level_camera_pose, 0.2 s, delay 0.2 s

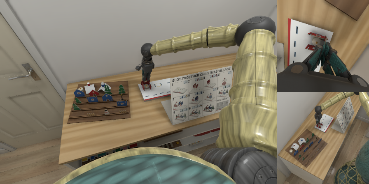R 56 649 708, 0 100 0, -26 0 96, 2. Base. Head -24 49. Camera 740, 0 75 66, 100 0 0
R514662427500600500474500596002 B500500500 E500500

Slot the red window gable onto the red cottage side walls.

R514665427500600500474500596000
